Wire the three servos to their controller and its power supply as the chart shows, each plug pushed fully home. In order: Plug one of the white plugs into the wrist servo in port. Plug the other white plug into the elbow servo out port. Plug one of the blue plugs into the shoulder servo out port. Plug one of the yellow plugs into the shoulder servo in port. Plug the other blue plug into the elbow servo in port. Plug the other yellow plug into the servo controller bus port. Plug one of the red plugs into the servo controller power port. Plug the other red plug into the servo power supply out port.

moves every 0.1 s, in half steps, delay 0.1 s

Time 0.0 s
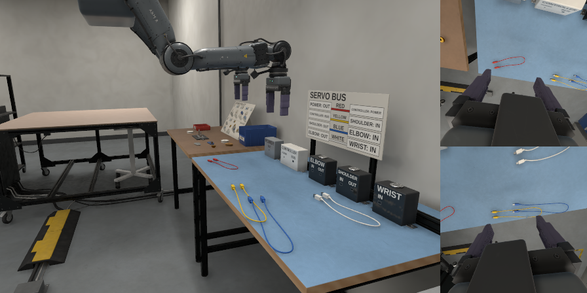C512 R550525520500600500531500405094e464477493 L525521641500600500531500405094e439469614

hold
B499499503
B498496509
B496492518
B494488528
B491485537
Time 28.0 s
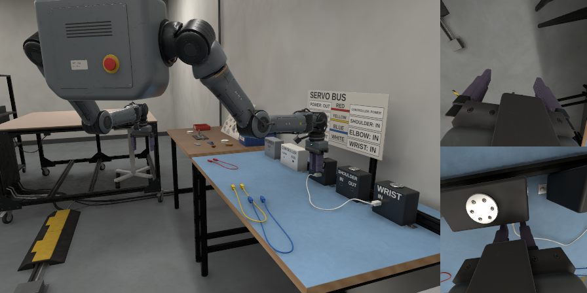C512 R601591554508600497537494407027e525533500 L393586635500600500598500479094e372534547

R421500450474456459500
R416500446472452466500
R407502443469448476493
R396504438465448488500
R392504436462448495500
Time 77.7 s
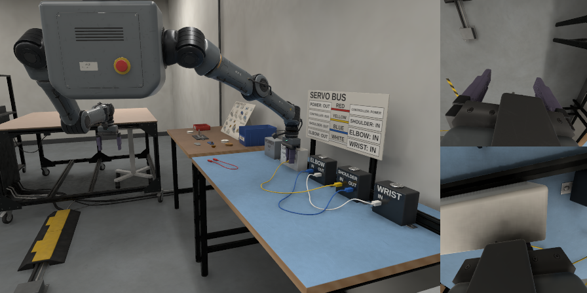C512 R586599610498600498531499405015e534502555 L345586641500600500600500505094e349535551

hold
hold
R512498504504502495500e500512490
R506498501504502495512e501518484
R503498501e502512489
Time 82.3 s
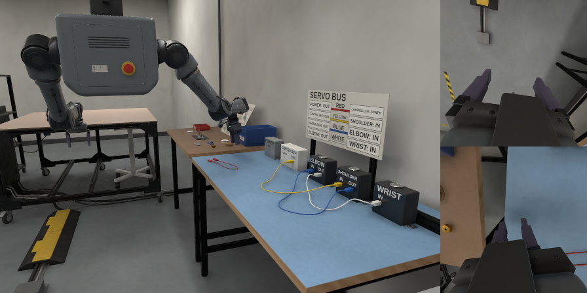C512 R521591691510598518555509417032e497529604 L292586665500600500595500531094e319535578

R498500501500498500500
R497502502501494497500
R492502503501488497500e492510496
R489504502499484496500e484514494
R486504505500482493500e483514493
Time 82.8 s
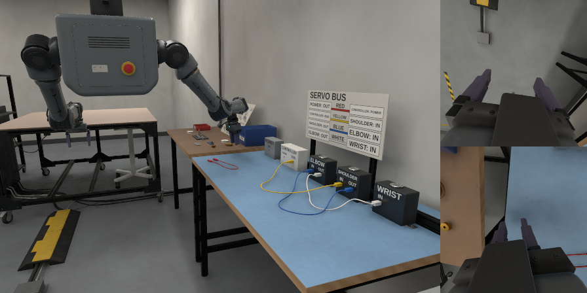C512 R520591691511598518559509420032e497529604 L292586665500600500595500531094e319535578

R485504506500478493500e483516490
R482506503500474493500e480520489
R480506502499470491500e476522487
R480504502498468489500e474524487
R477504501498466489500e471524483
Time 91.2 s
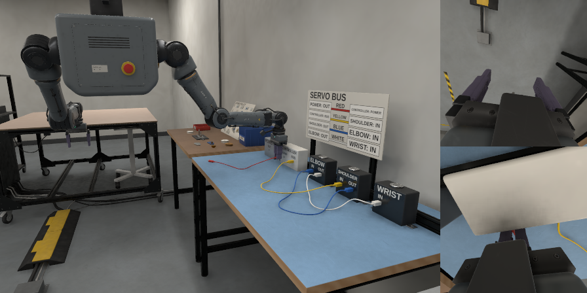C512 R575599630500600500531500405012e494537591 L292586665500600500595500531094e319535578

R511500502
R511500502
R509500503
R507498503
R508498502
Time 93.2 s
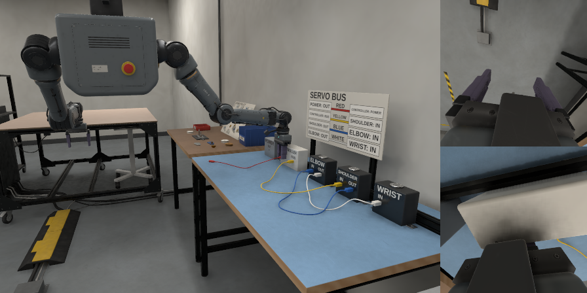C512 R580599632500600500531500405027e499533594 L292586665500600500595500531094e319535578

R499498498
R494478499
R485460496
R463464489503500493500
R441480482506500488505
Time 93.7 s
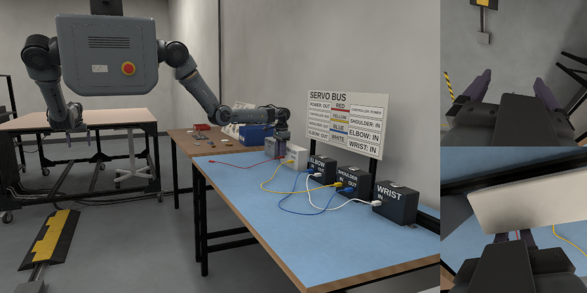C512 R578592631501600501531500405027e498534592 L292586665500600500595500531094e319535578

R438496480506500488500
R454500486504500492500
R478500493502500496500
hold
hold
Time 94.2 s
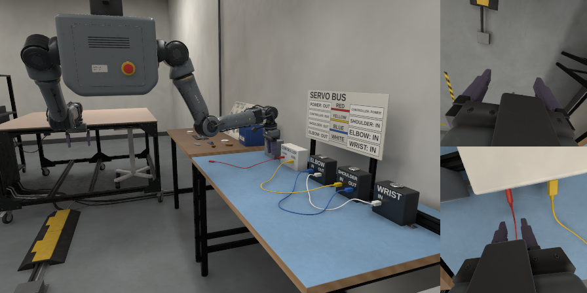C512 R566591627509599505531502405032e483545583 L292586665500600500595500531094e319535578

hold
hold
hold
B500500505
B500500519
B501501537
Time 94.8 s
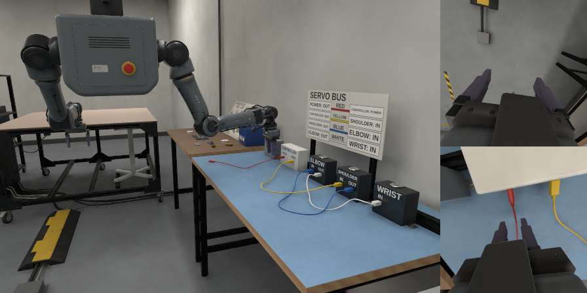C512 R566591629509599505532502405032e482545583 L291586664500600500595500532094e319535578

B502501549
B502501550
B502501540
B501501522
hold
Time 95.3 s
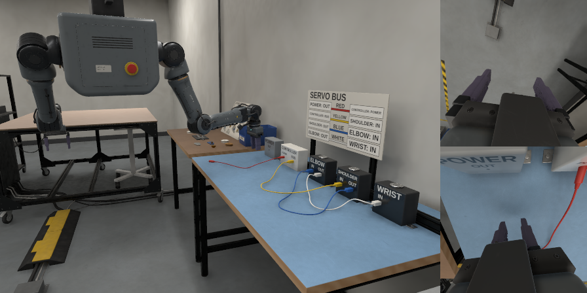C512 R547591656508599506547502412032e473545597 L271586646500600500588500547094e313535566

hold
hold
hold
hold
hold
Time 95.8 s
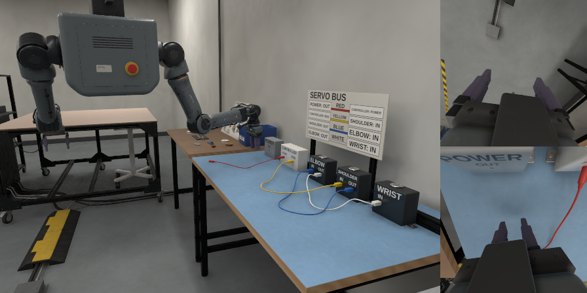C512 R547591656508599506547502412032e473545598 L271586645500600500588500547094e312535565

hold
R484500499500484500500
R467502498499466498500
R452506494499452498500
R442506494499442498500
R439504496499438498500
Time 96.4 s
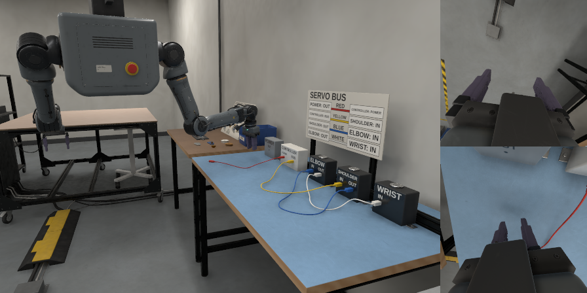C512 R541591656507599508566501425032e468547595 L271586645500600500588500547094e312535565

R439502496498436497500
R438502494498434497500
R437502493498434497500
R438502494498436497500
R438502494497436495500
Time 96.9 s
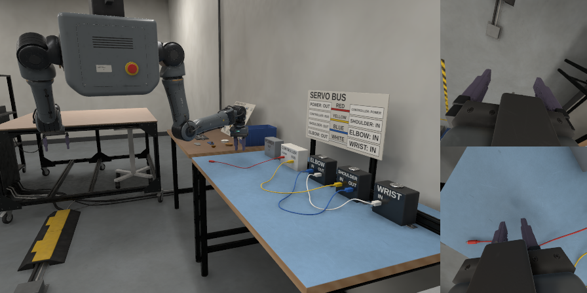C512 R524592654505599510597497478032e454551589 L271586645500600500588500547094e312535565

R438502494497436495500
R438502492497436495500
R437504493496436498500
R437508493494436499500
R439510493493436497500
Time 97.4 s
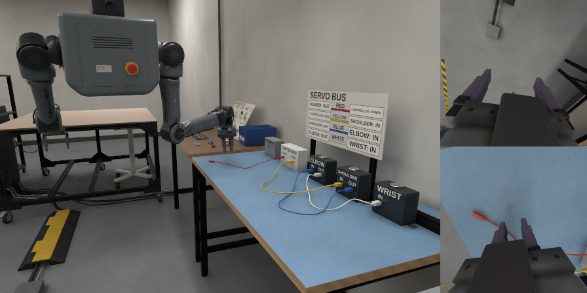C512 R506593652504600509592493539032e442552583 L271586645500600500588500547094e312535565

R440512490492436498500
R440514490491438501500
R444514493491442501500
R455512495491454501500
R471508496494468502500
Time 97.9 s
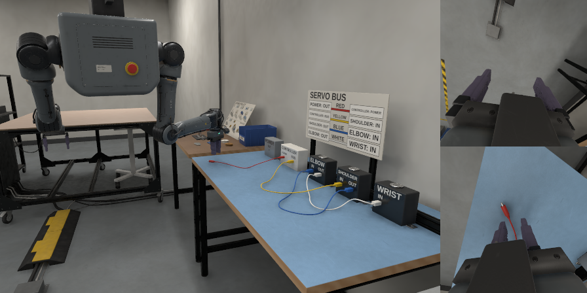C512 R489596650501600503553497585032e435552578 L271586645500600500588500547094e312535565

R484504499498484501500
R494502499500496500500
hold
hold
R499514498
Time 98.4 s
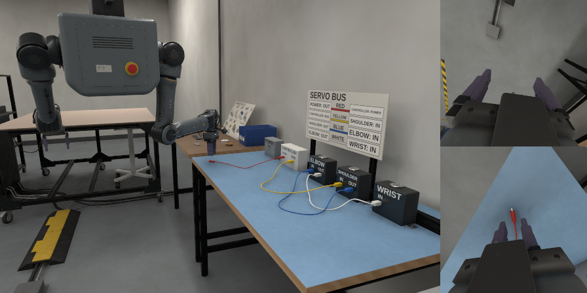C512 R485597649500600500540500592032e434552577 L271586645500600500588500547094e312535565

R498528497
R499534498
R500534500
R500530500500500500500
R500524500
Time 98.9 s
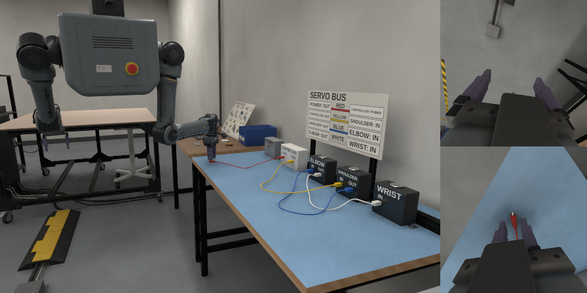C512 R485604649500600500540500592032e437552574 L271586645500600500588500547094e312535565

R500516500
R501510502
hold
R500502500
R499500498500500500468
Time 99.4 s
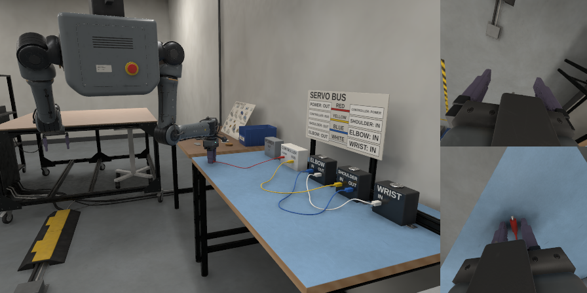C512 R485608649500600500540500592032e438552573 L271586645500600500588500547094e312535565

hold
hold
hold
hold
hold
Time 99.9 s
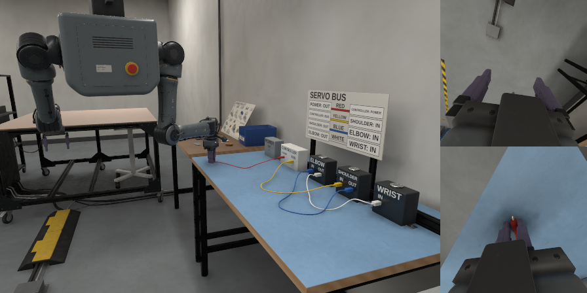C512 R485608649500600500540500592012e438552573 L271586645500600500588500547094e312535565

hold
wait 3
R501474502503500498500
R505444504509502496500
R515428507513512494500
R527430511513526494500
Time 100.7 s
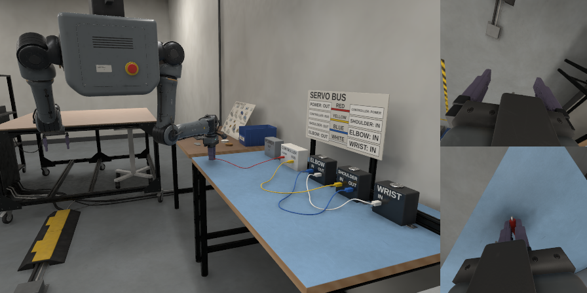C512 R486602649502600504540496591012e436552573 L271586645500600500588500547094e312535565

R545456515509544499500
R557486519504556502500
R562498520502562503500
R561500518502562503500
R560502517503562505500
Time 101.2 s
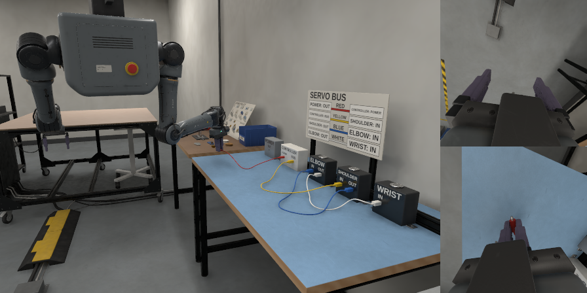C512 R498592653506599509575490565012e440552579 L271586645500600500588500547094e312535565

R561502518503562505500
R561500518502562503500
R561500518502562503500
R560500517502562503500
R560500517502562503500
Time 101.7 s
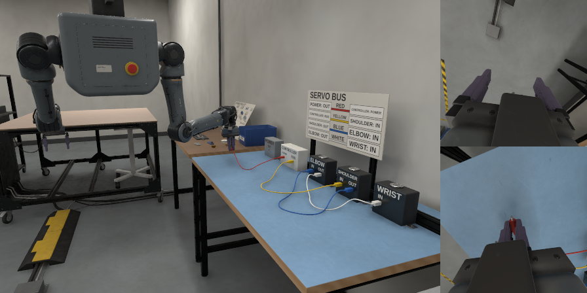C512 R515593659506600507599493511012e452552587 L271586645500600500588500547094e312535565

R561500518501562504500
R561500518501562504500
R560500517498562504500
R559500518498562504500
R559500518499562506500
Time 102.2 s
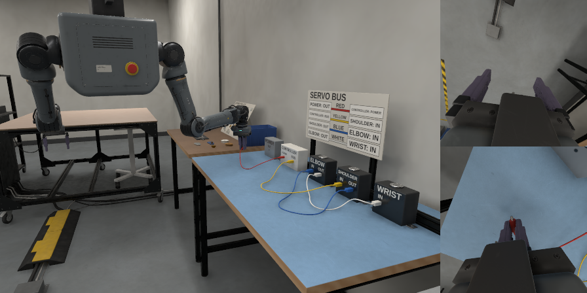C512 R532593663505600504588497452012e467547597 L271586645500600500588500547094e312535565

R559500518499562506500
R560500517499562506500
R560500517499560503500
R559508518499548503500
R557516519499534503500
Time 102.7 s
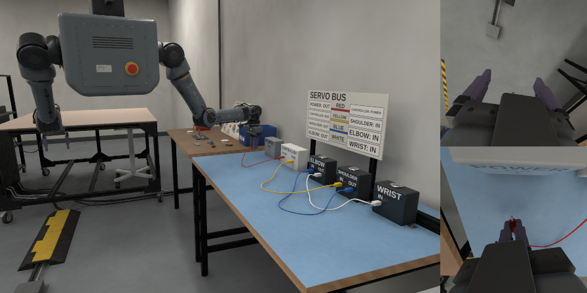C512 R548594668501600500545500411012e480538609 L271586645500600500588500547094e312535565

R550520516500518500500
R537520511
R518514505
hold
hold
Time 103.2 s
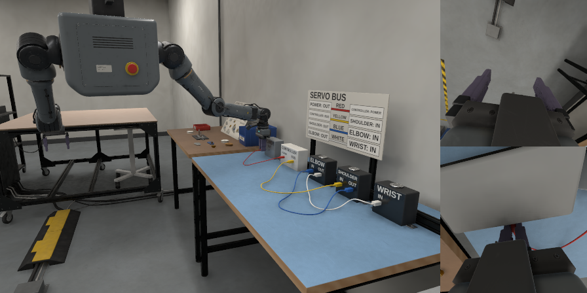C512 R560598672500600500530500405012e490526619 L271586645500600500588500547094e312535565

hold
hold
R507500500
R512500499
R513500501
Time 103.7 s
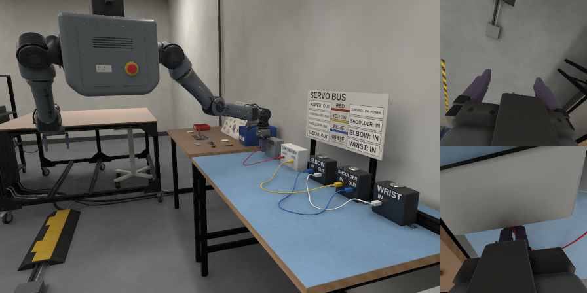C512 R561598672500600500531500405012e490526619 L271586645500600500588500547094e312535565

R513500501
R511500502
R509500503
R509498503
R509500503
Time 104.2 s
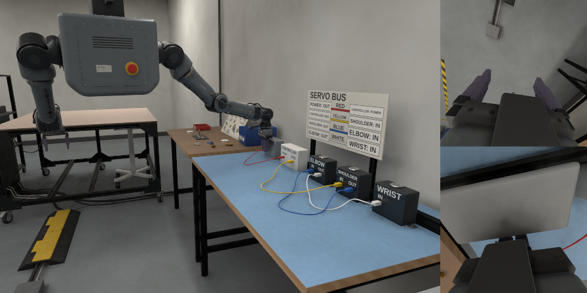C512 R564598672500600500531500405012e493522620 L271586645500600500588500547094e312535565

R508500502
R511496502
R515498504
R519498506
R522498507
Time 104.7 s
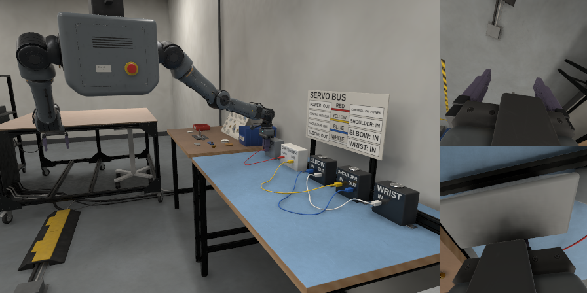C512 R565599673499600500531500405012e496518622 L270586645500600500588500547094e312535565

R523498506
R518498505
hold
hold
R508496502
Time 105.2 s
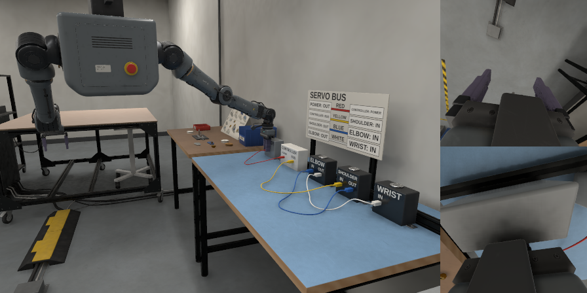C512 R566599673499600499531500405012e500512624 L270586645500600500588500547094e312535565

R504498499501500497515
R503498501
hold
R503498501
R501494502
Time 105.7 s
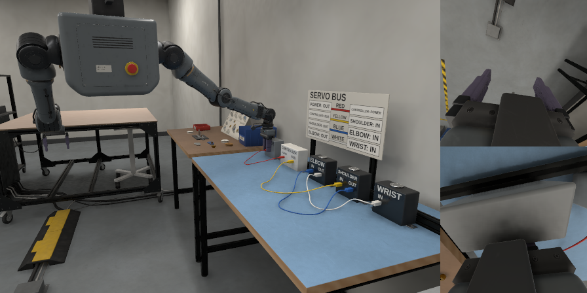C512 R567599673500600500531500405026e498515623 L271586645500600500588500547094e312535565

R497474499
R489454495502500499500
R469456490504500495500
R449464486509500492500
R437468483510500490500
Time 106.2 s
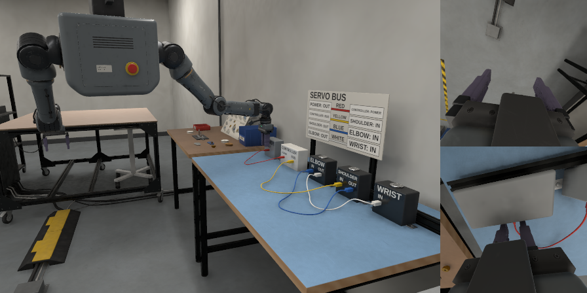C512 R562589672503600502531501405027e491525618 L271586645500600500588500547094e312535565

R432468479511500488500
R430470480513500486533
R439478482512500489500
R458484488507500493500
R482492495
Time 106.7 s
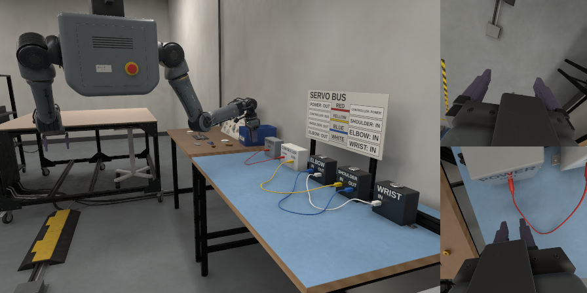C512 R545582667514598514531509405027e474543602 L271586645500600500588500547094e312535565

R497498499
hold
hold
hold
hold
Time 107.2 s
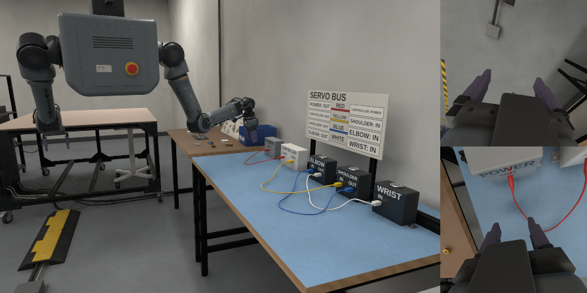C512 R544581667515598514531509405060e472545600 L271586645500600500588500547094e312535565

hold
hold
hold
hold
hold
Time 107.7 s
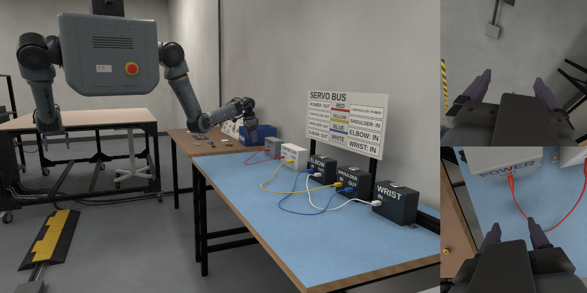C512 R544581667515598514531509405060e472545600 L271586645500600500588500547094e312535565

hold
